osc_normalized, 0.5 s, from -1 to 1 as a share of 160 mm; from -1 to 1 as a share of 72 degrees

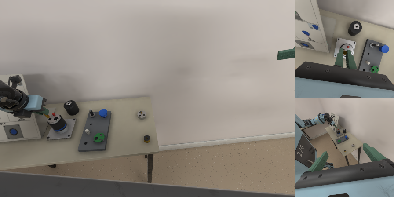R 365 -284 434, 24 88 -41, 97 -24 4, 110. L 422 463 151, 38 7 -92, 18 -98 0, 11. Base. Head 4 46. Camera 97 6 600, 69 5 -72, 7 -100 0

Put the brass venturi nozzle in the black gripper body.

[0.000, 0.000, 0.000, 0.000, 0.000, 0.000, -1.00, 0.000, 0.005, -0.082, 0.000, 0.000, 0.000, 0.99, 0.000, 0.000, 0.000, 0.000, 0.000]
